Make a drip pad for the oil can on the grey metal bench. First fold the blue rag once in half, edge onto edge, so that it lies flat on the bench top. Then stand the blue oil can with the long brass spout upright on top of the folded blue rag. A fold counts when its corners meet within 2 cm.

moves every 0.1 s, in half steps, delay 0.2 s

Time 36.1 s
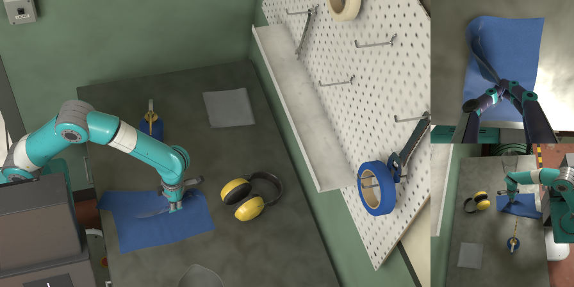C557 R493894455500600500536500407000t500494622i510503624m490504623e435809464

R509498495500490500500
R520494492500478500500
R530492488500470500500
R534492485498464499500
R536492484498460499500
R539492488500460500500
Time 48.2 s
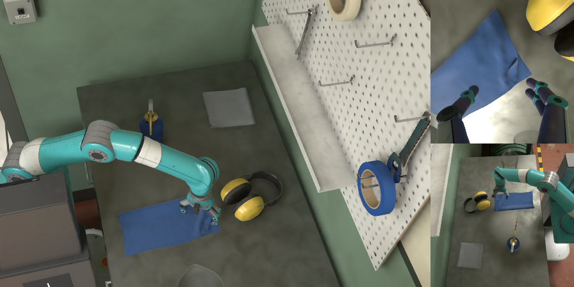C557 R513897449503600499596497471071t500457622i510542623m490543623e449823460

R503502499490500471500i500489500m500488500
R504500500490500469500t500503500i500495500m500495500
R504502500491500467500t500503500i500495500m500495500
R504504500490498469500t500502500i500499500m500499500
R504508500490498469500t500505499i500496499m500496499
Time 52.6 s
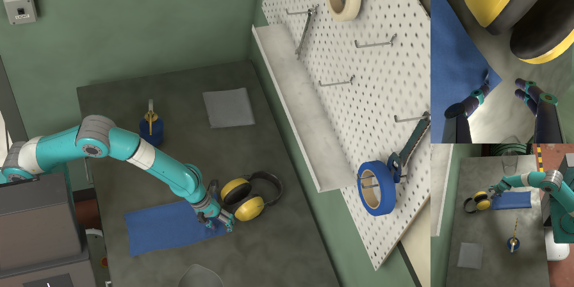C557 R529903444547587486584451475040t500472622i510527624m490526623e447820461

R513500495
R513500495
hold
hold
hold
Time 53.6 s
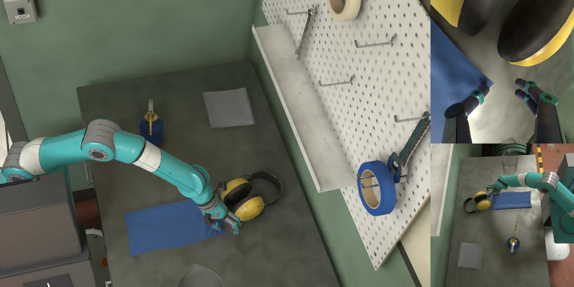C557 R534903443546587483582451469040t500472622i510527624m490526623e450824461

hold
hold
hold
R500502500
R498506499
R498508499
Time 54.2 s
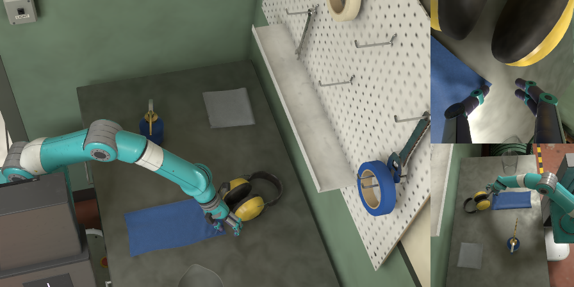C557 R534904442545587481580451466040t500472622i510527624m490526623e451825461

R498506499
R498504499
hold
Rt500499501
Rt500498501
hold
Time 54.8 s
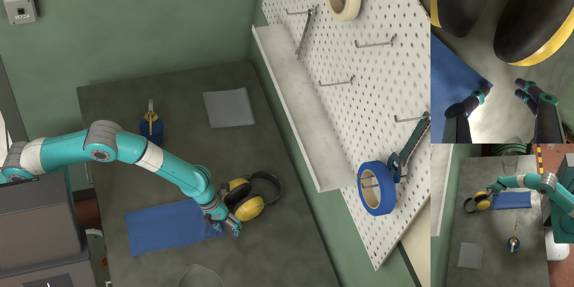C557 R534905442545587481580451466038t500474622i510527624m490526623e451825461

Rt500497501
hold
Rt500497501
Rt500496501
hold
hold
hold
hold
Rt500495500
hold
hold
Rt500495501
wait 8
R500486500
R497470501503506504500
R493462501509522509500t500498500
R487466500518540518500t500502499
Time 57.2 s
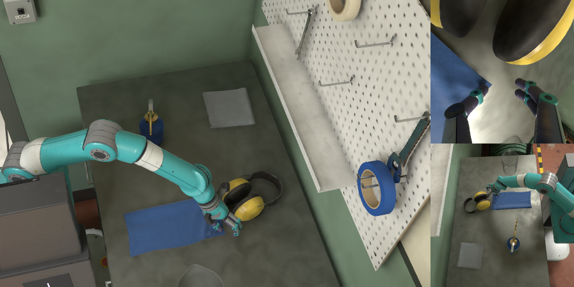C557 R534902442544588481580452464043t500469623i510527624m490526623e450824461

R482478500526554524500t500504499
R478488500531564528500
R476494500532570531500t500502500
R476494500533570529500
R476496500528572524500
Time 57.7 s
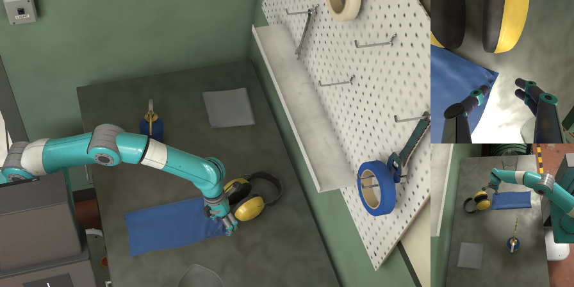C557 R529897442520597486564476427040t500472622i510527624m490526623e453828460

R478498500521576517500
R479502501513580510500
R482504500506580505500
R485502499502582501500
R485502499500582500500
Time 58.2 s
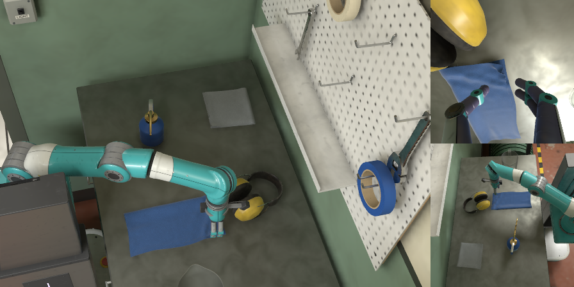C557 R523896442500600500498500400040t500472622i510527624m490526623e458840456

R487504500500582500500
R488506501500582500500
R488506501499584502500
R490506502499584502500
R493506501499582502500
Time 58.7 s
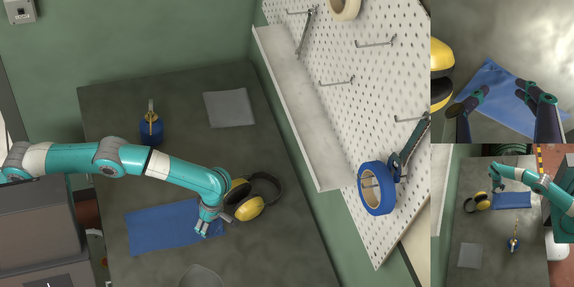C557 R520897442500600500431500427040t500472622i510527624m490526623e456834456

R493508501499578502500
R494506499499564502500
R496504500499548502500
R497502501499526502500
R499502502500510500500
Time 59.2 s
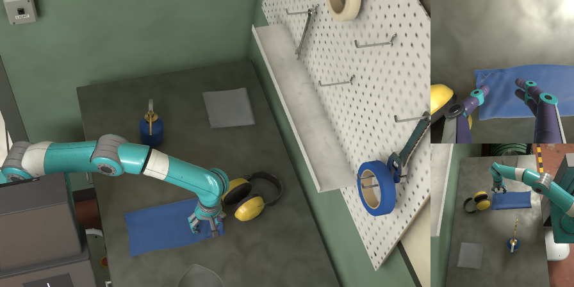C557 R518899442499600500402499480040t500472622i510527624m490526623e455833456

hold
hold
R499492515499488502500t500496500i500504499m500504500
R499484535499474502500t500488500i500513499m500513500
R498476559499456502500t500488500
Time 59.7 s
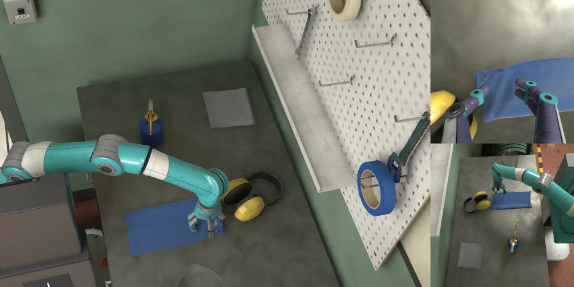C557 R518899443498600500401498484040t500472622i510527624m490527623e455833456

R497468576499442502500i500509500
R493464590498430504500
R488460596499426506500
R483460596499424506500
R481460595499424506500
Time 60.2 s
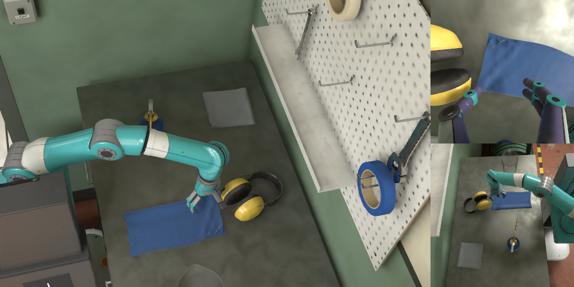C557 R516891463496600497424495435064t500460622i510539623m490539623e453827467

R477460595499424506500
R473460594499424506500
R466460590501424507500
R462460588501424507500
R460462585500424509500
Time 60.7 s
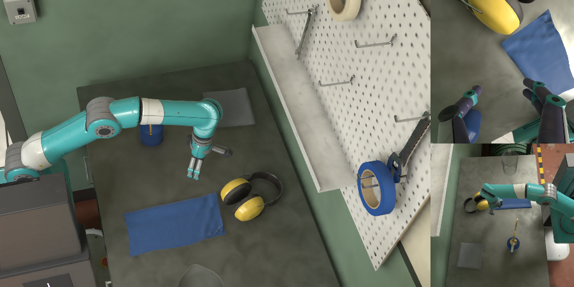C557 R510881484495600493475491404064t500460622i510539623m490539623e449822477

R458462584500424509500
R452462581500424509500
R447462579501424507500
R444462575500426509500
R443462573500426509500
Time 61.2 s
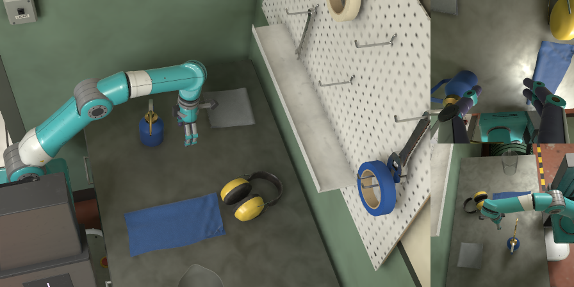C557 R497870508495599488548492413064t500460622i510539623m490539623e439816490

R441464569500424509500
R437464563500424509500
R437466558499428511500
R442468552498436510500
R452474539499450506500
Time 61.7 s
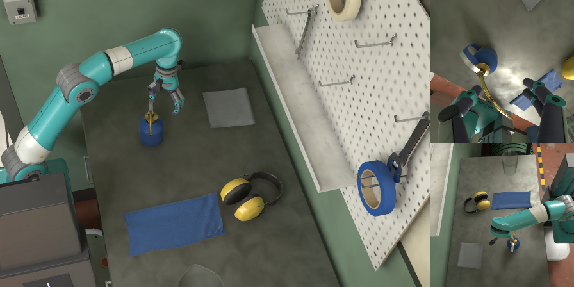C557 R482861525497599484592496461064t500460622i510539623m490539623e429811496

R465482528500464504500
R482492514500480504500
hold
hold
R500500500
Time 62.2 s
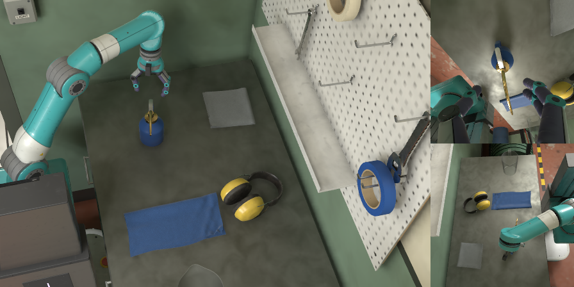C557 R474857531498598482599500489064t500460622i510539623m490539623e425809499

R500502500
R498516499
R500532496500498500500
R497554492
R498568490500496500500
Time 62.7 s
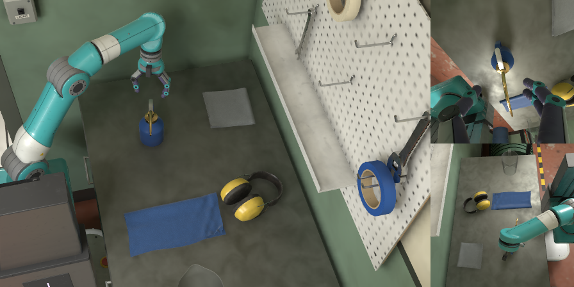C557 R474860530498598482599500489064t500460622i510539623m490539623e425809498

R498574490
R499570488
R499560488
R498548490
R499538493
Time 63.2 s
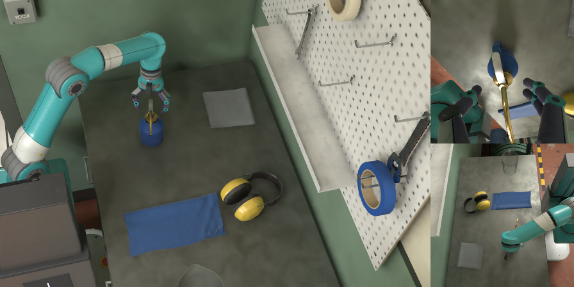C557 R474878528498598482600500491064t500460622i510539623m490539623e425808497

R500530496
R499518497
hold
hold
hold
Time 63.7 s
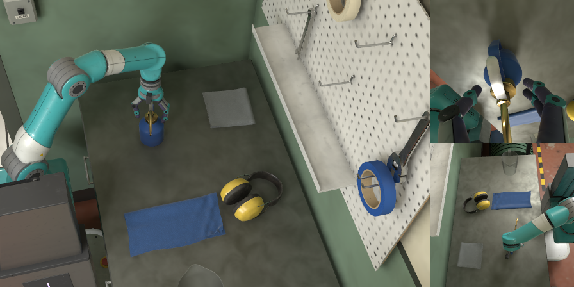C557 R473884527498598482600500491064t500460622i510539623m490539623e426809497

Rt500505500i500496500m500495500
Rt500512500i500488500m500488500
Rt500512500i500488500m500488500
Rt500512500i500488500m500488500
Rt500512500i500488500m500488500
Rt500506500i500495500m500495500
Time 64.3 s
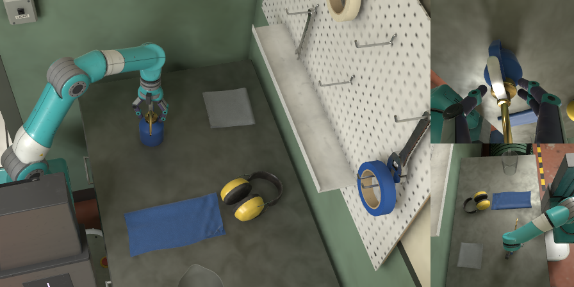C557 R473884527498598482600500491042t500472622i510528623m490528623e425809497

Rt500506498i500495499m500495499
Rt500516494i500488496m500488496
Rt500525489i500480493m500480493
R500500500t500525489i500480493m500480493
Rt500527488i500478493m500478493
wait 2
R501484498
R503466495
R504448482
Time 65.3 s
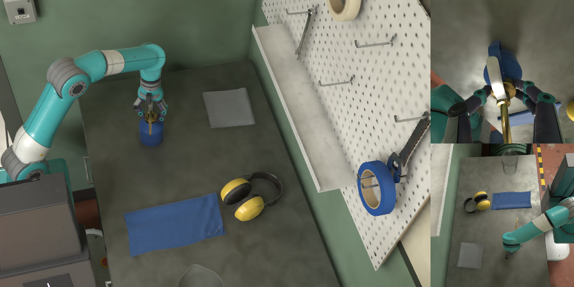C557 R473884526498598482600500491031t500478621i510523623m490523623e425809497

R507440470
R512448452
R518462435
R519478418500500500500
R521486410
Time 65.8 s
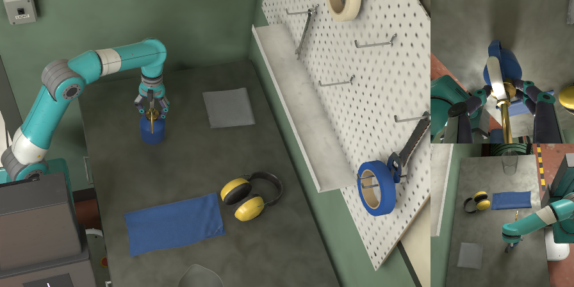C557 R476872517498598483600500491031t500478621i510523623m490523623e423805491

R522490407
R524492407
R524492407
R523494405
R523496405
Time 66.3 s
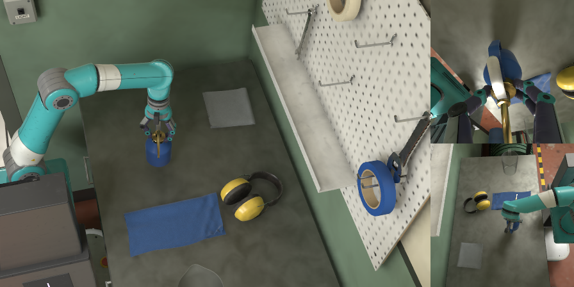C557 R482869494498599483600500491031t500478621i510523623m490523623e422802481

R522498407
R524500407
R524502407
R522504407
R521506408
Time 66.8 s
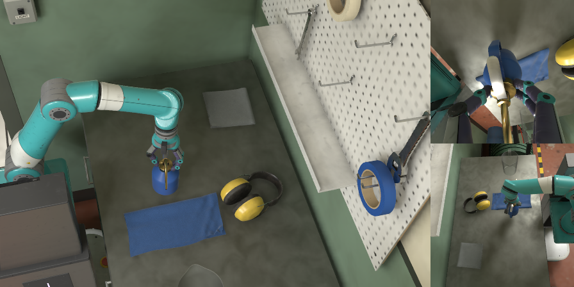C557 R489869469498599483600500491031t500478621i510523623m490523623e425803473

R520514421
R517524437
R512532457
R507534472
R503532484
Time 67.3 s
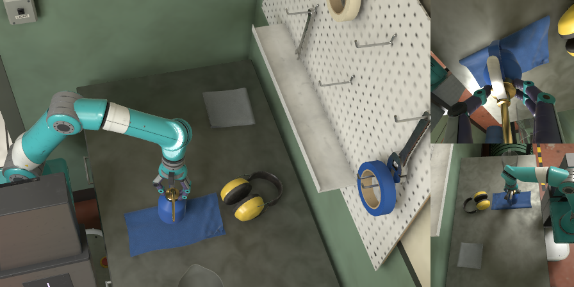C557 R494875451498599483600500491031t500478621i510523623m490523623e430806466

R502530492
R500526496
R499520497
R499512497
hold
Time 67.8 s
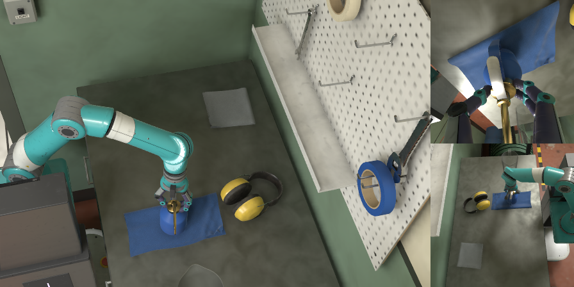C557 R494882448498598483600500491031t500478621i510523623m490523623e433807465

hold
hold
R499498502t500514496i500488497m500488497
Rt500501500i500499500m500499500
Rt500499500i500501500m500501500
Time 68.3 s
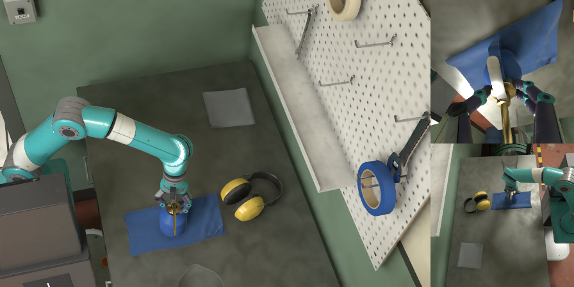C557 R494883448498598483600500491031t500477621i510523623m490524623e433807465

Rt500498500i500503500m500503500
R500498500t500497500i500504500m500504500
Rt500492500i500508500m500508500
Rt500484500i500514500m500513500
Rt500487500i500512500
